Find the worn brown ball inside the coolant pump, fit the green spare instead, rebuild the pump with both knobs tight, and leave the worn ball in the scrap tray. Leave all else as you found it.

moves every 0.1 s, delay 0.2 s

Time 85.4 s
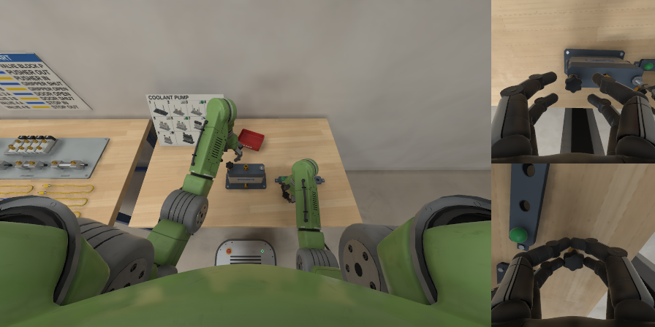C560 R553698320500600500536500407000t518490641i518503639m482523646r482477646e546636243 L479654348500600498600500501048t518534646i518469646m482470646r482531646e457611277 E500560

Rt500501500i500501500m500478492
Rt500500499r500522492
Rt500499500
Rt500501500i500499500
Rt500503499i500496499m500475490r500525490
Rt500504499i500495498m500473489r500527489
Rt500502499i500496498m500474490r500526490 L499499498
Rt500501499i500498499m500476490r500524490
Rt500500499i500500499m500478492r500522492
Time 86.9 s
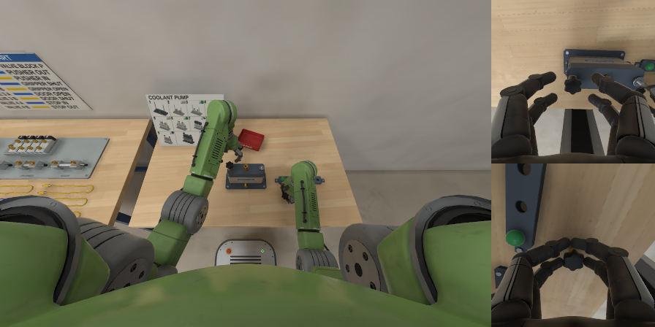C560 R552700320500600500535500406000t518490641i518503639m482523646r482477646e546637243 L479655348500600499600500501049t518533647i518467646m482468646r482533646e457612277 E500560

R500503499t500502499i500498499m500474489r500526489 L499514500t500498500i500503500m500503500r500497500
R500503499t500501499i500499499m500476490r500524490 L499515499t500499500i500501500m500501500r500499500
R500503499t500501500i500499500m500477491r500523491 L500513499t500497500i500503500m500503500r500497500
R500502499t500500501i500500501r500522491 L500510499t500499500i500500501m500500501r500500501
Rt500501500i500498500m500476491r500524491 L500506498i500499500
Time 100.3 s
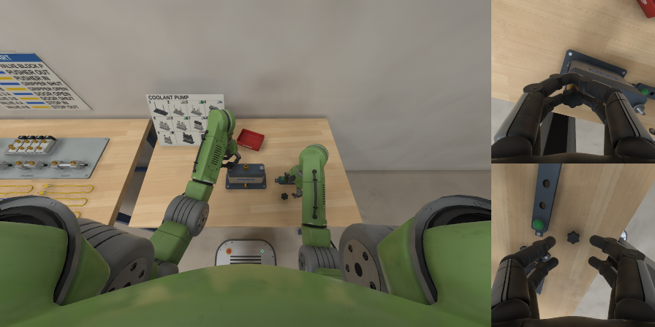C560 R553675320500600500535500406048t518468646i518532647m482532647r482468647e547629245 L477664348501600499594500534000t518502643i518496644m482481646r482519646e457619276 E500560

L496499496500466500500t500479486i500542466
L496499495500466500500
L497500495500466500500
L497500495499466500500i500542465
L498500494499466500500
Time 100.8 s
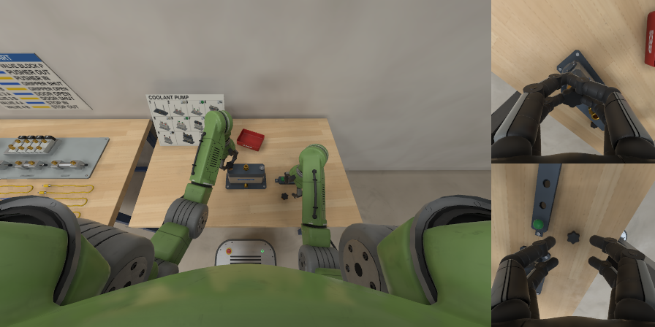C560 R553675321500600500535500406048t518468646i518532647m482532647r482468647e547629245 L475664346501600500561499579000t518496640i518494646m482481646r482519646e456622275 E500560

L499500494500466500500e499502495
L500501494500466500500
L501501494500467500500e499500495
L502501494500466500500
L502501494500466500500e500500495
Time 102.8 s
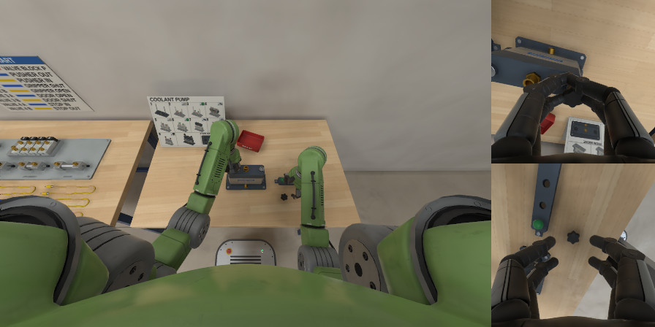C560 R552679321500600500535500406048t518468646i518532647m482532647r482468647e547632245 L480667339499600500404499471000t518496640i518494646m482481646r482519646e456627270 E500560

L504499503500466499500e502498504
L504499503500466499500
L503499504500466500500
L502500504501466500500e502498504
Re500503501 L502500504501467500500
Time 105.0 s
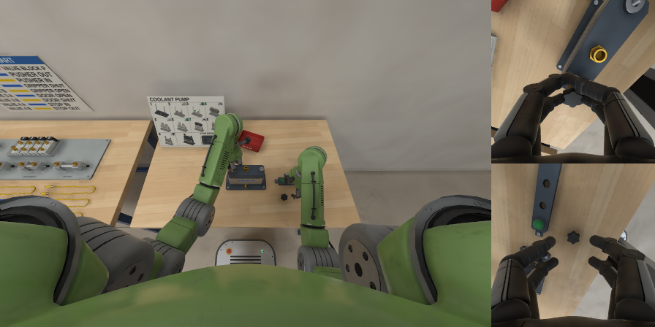C560 R553678320500600500535500406048t518468646i518532647m482532647r482468647e547632245 L483667346499600499551499414000t518496640i518494646m482481646r482519646e459629277 E500560

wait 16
Lt500481486
Lt500491493i500531477m500535480r500465480
Lt500514503i500503495m500512495r500488495
Lt500530506i500478500m500491500r500509500
Lt500530507i500473501m500486501r500513501
Lt500524504m500485501r500514501
Lm500492501r500508501
Lm500498500r500502500
L499500499m500501500
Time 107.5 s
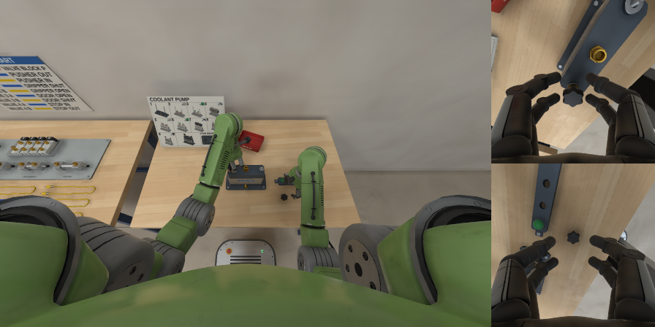C560 R552678321500600500535500406048t518468646i518532647m482532647r482468647e547632245 L483666346499600499551500414039t518527646i518472646m482469646r482530647e459629277 E500560

hold
hold
L500500498500506500500
L501500497500514500500
L501500495500523500500
L501500494500532500500
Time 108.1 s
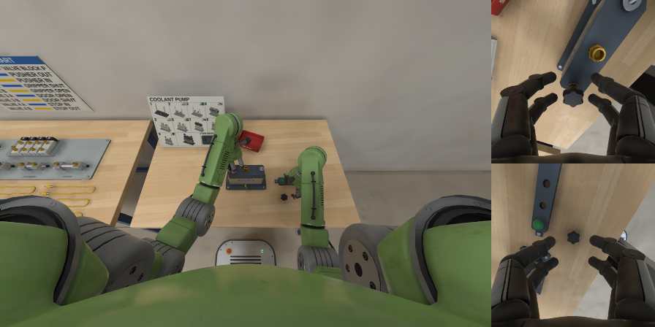C560 R553678321500600500535500406048t518468646i518532647m482532647r482468647e547632245 L483666346499600499545499411048t518532646i518468646m482468647r482533647e459629277 E500560

L500499492500541500500
L499499492500547500500
L498499492500549499500
L497500492500550500500
L496500492500550500500
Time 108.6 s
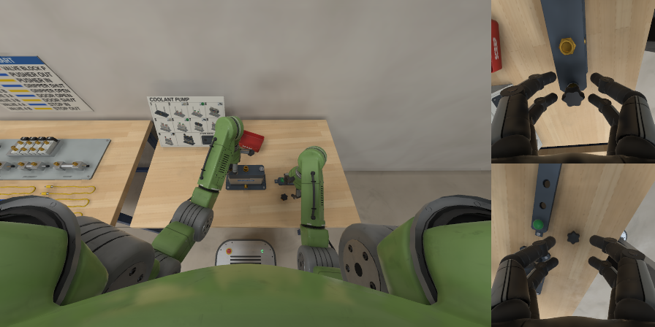C560 R552678321500600500535500406048t518468646i518532647m482532647r482468647e547632245 L483666343499600500477499403048t518532646i518468646m482468647r482533647e458627274 E500560

L496500493500549500500
L494499494500550500500
L492499495500550500500e496490493
L491499497500550500500
L491499498500549500500
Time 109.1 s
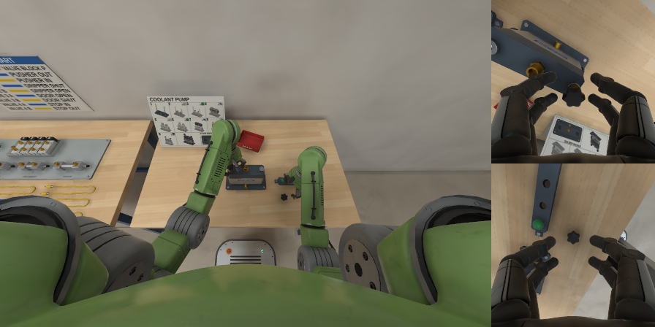C560 R552678321500600500535500406048t518468646i518532647m482532647r482468647e547632245 L481667339499600501408500460048t518532646i518468646m482468647r482533647e456625269 E500560

L491499500500549500500
L492499501500550500500
L493499502500550500500
L495499503500550500500
L495500505501550500500
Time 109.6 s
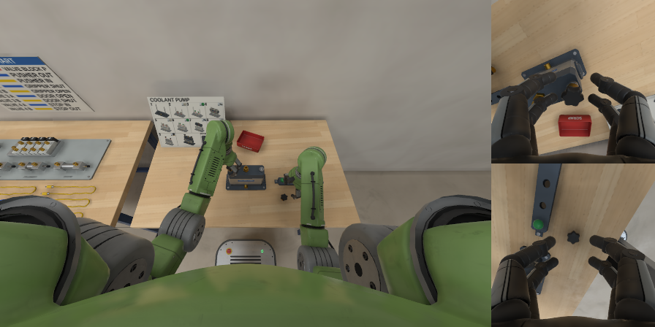C560 R553679321500600500535500406048t518468646i518532647m482532647r482468647e547632245 L477667339501600501413500549048t518532646i518468646m482468647r482533647e455621267 E500560

L496500507501550500500e500488504
L497500507500549500500
L498499508501550500500
L500500507501550500500
L501501506500550500500
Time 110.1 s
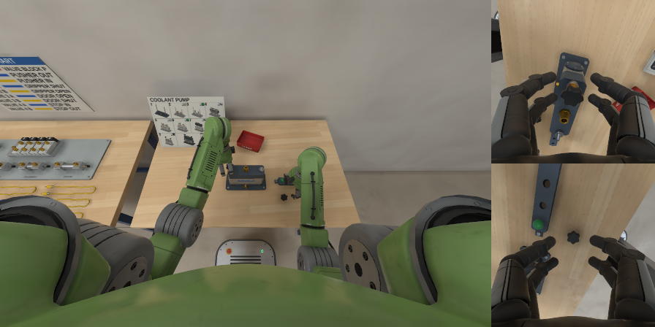C560 R553679321500600500535500406048t518468646i518532647m482532647r482468647e547632245 L474667343501600500486500599048t518532646i518468646m482468647r482533647e454615269 E500560

L502500506500550500500
L503499505501550500500e502497506
L505499504501549500500
L506499503501549500500
L506499502500545500500e503499504
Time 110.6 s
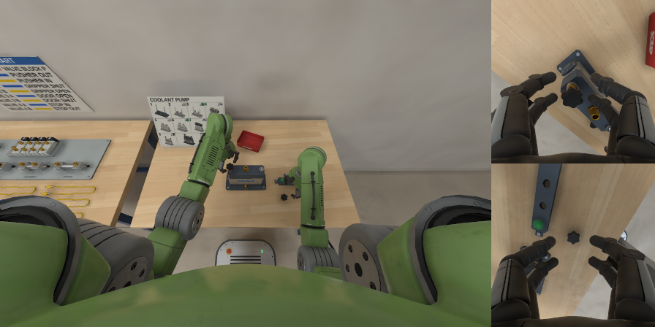C560 R553679321500600500535500406048t518468646i518532647m482532647r482468647e547632245 L476667347501600499571500570048t518532646i518468646m482468647r482533647e455611273 E500560

L505499501500539500500
L504499500500530499500
L503499499500521499500
L501500498500511500500
Lt500498500i500502500m500502500r500498500
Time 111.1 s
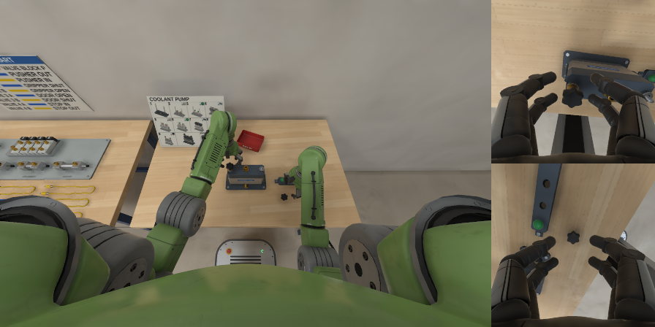C560 R552678320500600500535500406048t518468646i518532647m482532647r482468647e547632245 L478666348501600499600500507048t518532646i518468646m482468647r482533647e457609275 E500560

Lt500493500i500507500m500508500r500492500
Lt500488500i500511500m500512500r500488500
Lt500492500i500508500m500508500r500492500
Lt500494498i500510497m500510497r500490497
Lt500487495i500521492m500523491r500477491
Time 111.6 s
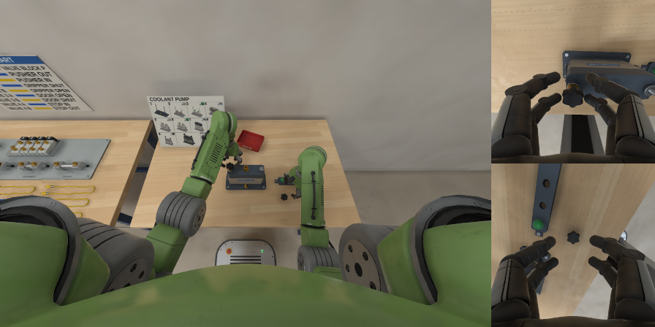C560 R553678321500600500535500406048t518468646i518532647m482532647r482468647e547632245 L479666348500600499600500501031t518523646i518476646m482475647r482525647e457608275 E500560

Lt500478490i500532485m500535483r500465483
Lt500480490i500528485m500538480r500462480
Lt500490495i500514493m500536482r500464482
Lt500495498i500507497m500531486r500469486
Lt500497499i500504499m500528488r500472488
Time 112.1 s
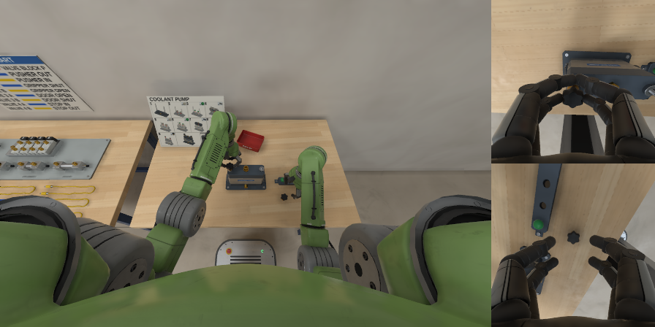C560 R553678321500600500535500406048t518468646i518532647m482532647r482468647e547632245 L479667348500600499600500501000t518509641i518497639m482478646r482523646e457608275 E500560

Lt500498500i500502500m500525490r500474490
Lt500499500i500501500m500523491r500477491
Lt500501500i500499501m500521492r500479492
Lt500510505i500484507m500504501r500496501
Li500485507r500495501
L499499499500496500500m500506500r500494500
L498500499500491500500m500507499r500492499
L497500499500484500500m500508499r500491499
L496500499500478500500m500509498r500491498
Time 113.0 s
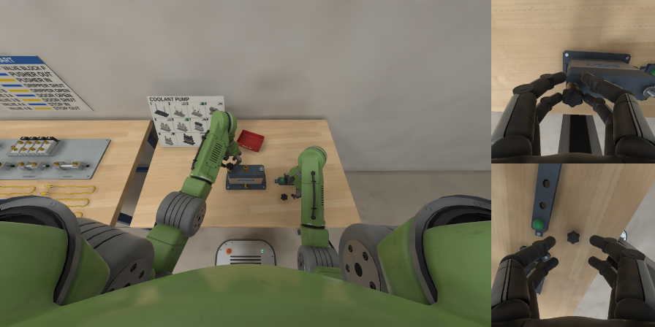C560 R552678321500600500535500406048t518468646i518532647m482532647r482468647e547632245 L478666348500600499600500505021t518519647i518482647m482476648r482524648e457608275 E500560

L495500498500473500500m500510498r500490498
L495499497500468500500m500511497r500489497
L495499497500465500500m500512497
L495499496500465500500m500513497r500488496
L495499495500465500500m500514496r500487496
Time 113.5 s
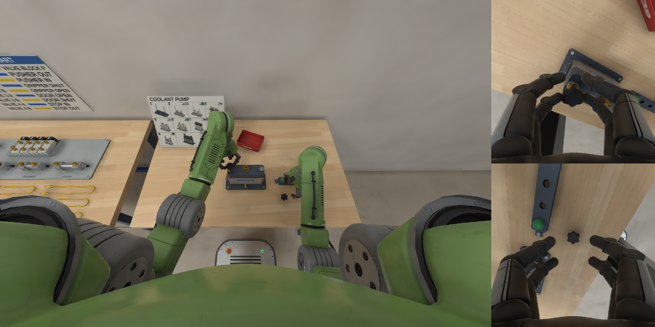C560 R552678321500600500535500406048t518468646i518532647m482532647r482468647e547632245 L476666347501600499586500551021t518519647i518482647m482476648r482523648e456611274 E500560

L496499495500465500500r500486495
L497499495500465501500m500515495
L497499494500465501500m500516495r500485495
L498499494500464500500m500517494r500484494
L499499494500464500500m500517494
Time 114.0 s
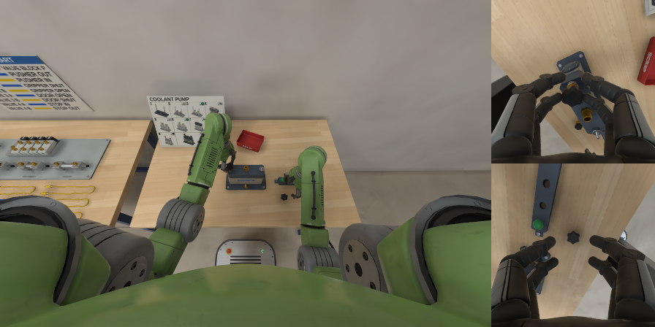C560 R552678321500600500535500406048t518468646i518532647m482532647r482468647e547632245 L474666345501600500538500593021t518519647i518482647m482476648r482523648e455614272 E500560

L500499494500465500500m500518494r500483494
L500499494500465500500m500519493r500482494
L501499494500465500500m500520493r500482493
L502499494500465500500m500521492r500481493
L502499495500465500500
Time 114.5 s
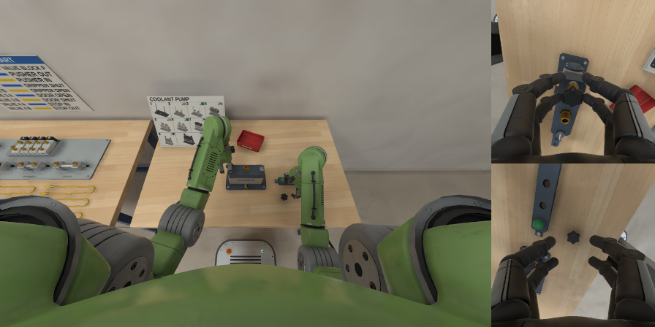C560 R553678321500600500535500406048t518468646i518532647m482532647r482468647e547632245 L474666342501600500473500596021t518519647i518482647m482477648r482523648e454618270 E500560

L503499495500464500500m500522491r500480492e500503497
L504499495500464500500m500523491
L504498496500465500500r500479492
L504499497500465500500m500524491
L505499498500464500500m500525490r500478491
